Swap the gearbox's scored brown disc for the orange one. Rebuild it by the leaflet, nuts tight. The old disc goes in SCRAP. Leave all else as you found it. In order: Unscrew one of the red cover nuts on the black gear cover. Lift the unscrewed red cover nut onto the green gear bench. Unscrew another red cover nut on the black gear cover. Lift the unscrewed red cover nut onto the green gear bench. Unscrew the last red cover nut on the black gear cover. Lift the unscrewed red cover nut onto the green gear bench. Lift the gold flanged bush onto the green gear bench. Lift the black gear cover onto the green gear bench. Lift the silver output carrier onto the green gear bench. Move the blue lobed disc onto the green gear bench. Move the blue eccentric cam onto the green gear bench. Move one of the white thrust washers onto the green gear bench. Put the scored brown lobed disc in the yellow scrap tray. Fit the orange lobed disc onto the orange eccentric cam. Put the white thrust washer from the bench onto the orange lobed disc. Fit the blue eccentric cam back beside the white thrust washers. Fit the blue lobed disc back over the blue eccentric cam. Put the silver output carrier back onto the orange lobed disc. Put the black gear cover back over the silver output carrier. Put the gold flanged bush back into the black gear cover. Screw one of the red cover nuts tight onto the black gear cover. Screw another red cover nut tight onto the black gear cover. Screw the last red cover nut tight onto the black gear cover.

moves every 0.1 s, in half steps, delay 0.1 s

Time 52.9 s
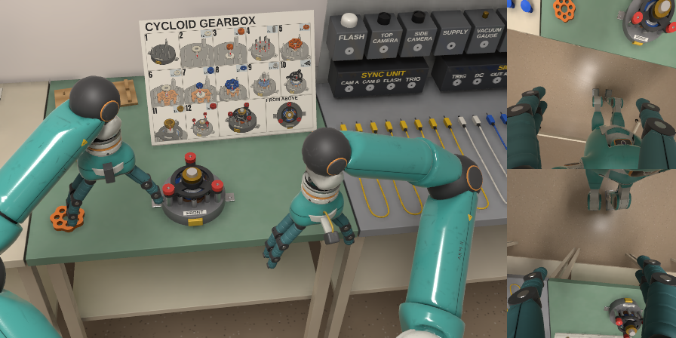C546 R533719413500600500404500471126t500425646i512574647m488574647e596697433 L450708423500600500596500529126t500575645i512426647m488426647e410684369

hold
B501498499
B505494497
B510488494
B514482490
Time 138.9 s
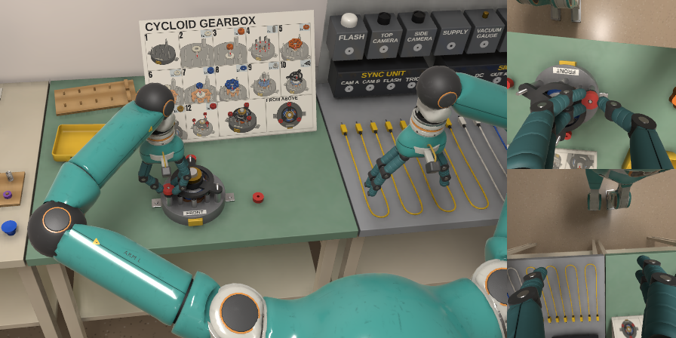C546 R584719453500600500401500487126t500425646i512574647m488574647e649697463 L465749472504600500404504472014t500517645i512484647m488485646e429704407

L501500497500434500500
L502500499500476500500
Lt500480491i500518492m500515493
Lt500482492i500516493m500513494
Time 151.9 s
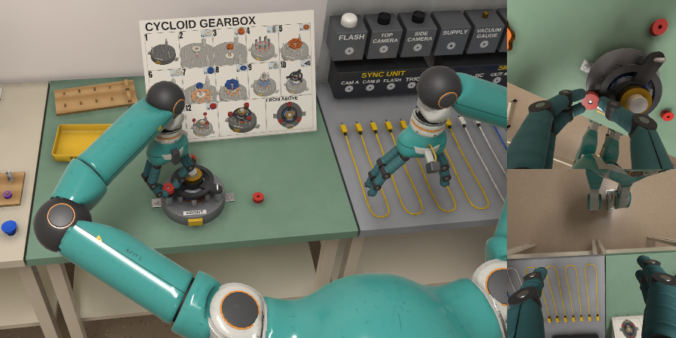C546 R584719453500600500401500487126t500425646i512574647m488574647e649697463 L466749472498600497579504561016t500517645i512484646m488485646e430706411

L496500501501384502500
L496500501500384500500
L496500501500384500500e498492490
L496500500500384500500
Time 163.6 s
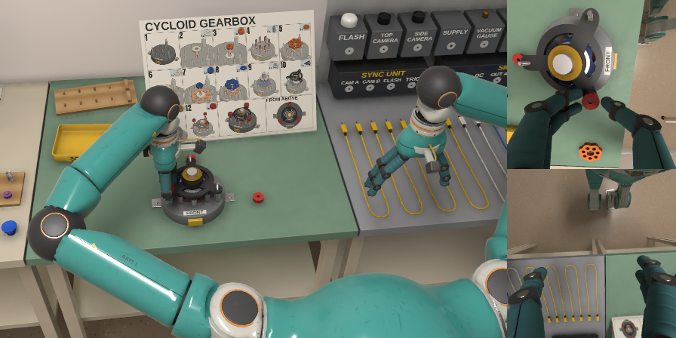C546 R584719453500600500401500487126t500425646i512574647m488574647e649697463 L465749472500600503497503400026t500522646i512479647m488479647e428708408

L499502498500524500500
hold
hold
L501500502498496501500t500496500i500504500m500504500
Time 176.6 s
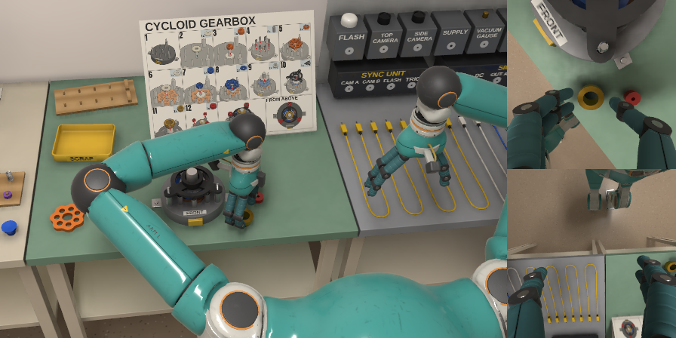C546 R584719453500600500401500487126t500425646i512574647m488574647e649697463 L506760467501600500544500590053t500536645i512465647m488466646e441705430

L496424501500502500500
L489424504498506501500e507470491
L471438513498514501500
L446462527500526500500
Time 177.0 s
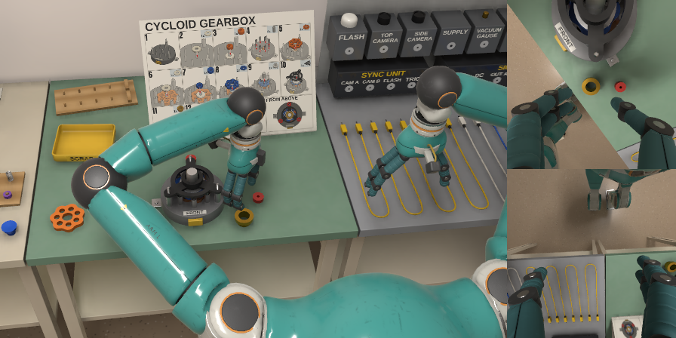C546 R584719453500600500401500487126t500425646i512574647m488574647e649697463 L505744468501600499546500589055t500537645i512464647m488464646e443699428

L428482536500534500500
L423496538501540502500
L423502538501540502500
L423506538501536502500
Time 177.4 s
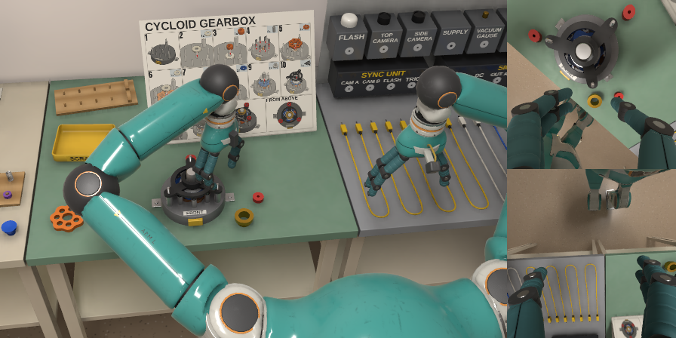C546 R583719453500600500401500487126t500425646i512574647m488574647e649697463 L491739475501600499566500575055t500537645i512464647m488464646e439701425

L437520531500526500500
L464542518500512500500
L484550508501504502500
L495542504
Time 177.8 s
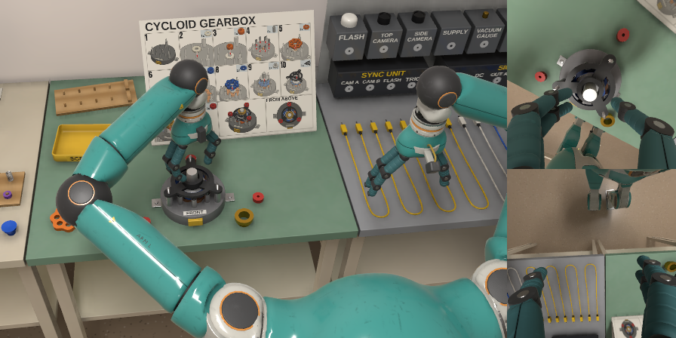C546 R584719453500600500401500487126t500425646i512574647m488574647e649697463 L478744481501600499579500561055t500537645i512464647m488464646e436705423

L500526500
L502512499e498496494
hold
hold
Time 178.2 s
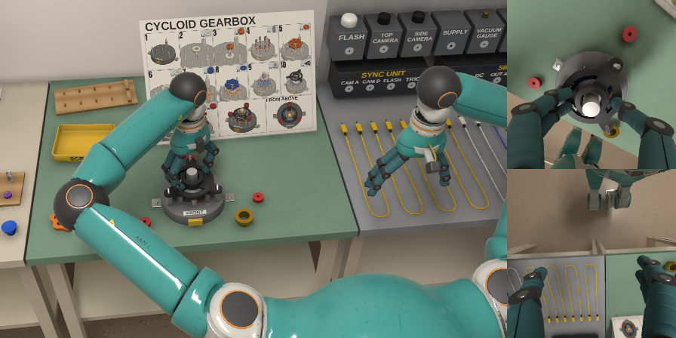C546 R584719453500600500401500487126t500425646i512574647m488574647e649697463 L477750482500600499579500561055t500537645i512464647m488464646e435707422

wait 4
Lt500495500i500505500m500505500
L502502499
Lt500495500
Lt500495500i500505500m500505500
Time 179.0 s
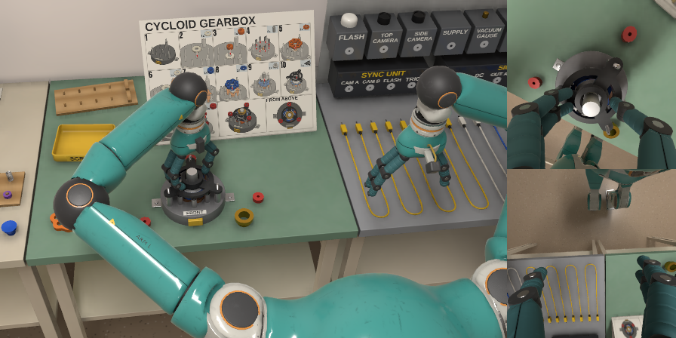C546 R584719453500600500401500487126t500425646i512574647m488574647e649697463 L477750482500600499579501561050t500534645i512466647m488467646e435706422

Lt500495500i500505500m500505500
Lt500499500
Lt500501500i500505500m500501500
Li500505500m500499500
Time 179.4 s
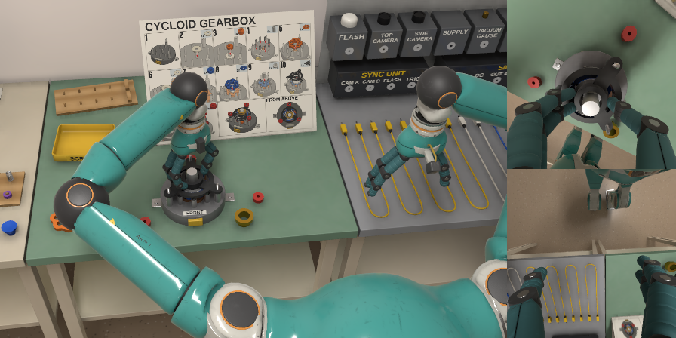C546 R584719453500600500401500487126t500425646i512574647m488574647e649697463 L478750482500600499579501561043t500531646i512470647m488471646e435706422

Li500505500
Lt500499500i500501500m500501500
Lt500489497i500507498m500508498
Lt500479494i500515496m500516496
Lt500473491i500520494m500520494
L500488500t500475491i500520494
L500472500t500475491i500521494m500520494
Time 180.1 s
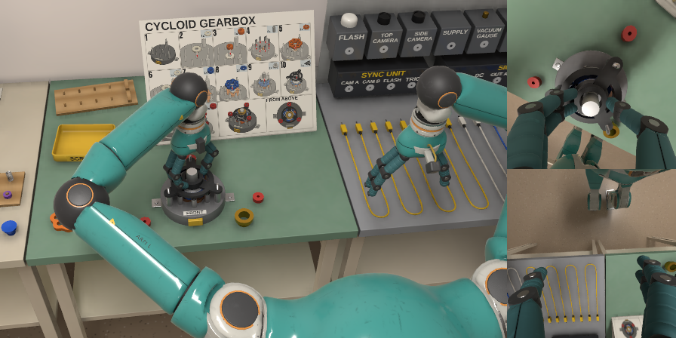C546 R584719453500600500401500487126t500425646i512574647m488574647e649697463 L478750482500600499579501561039t500529645i512473646m488473646e435706422

L502454499
L505446502
L519454516500504500500
L539468534500508500500
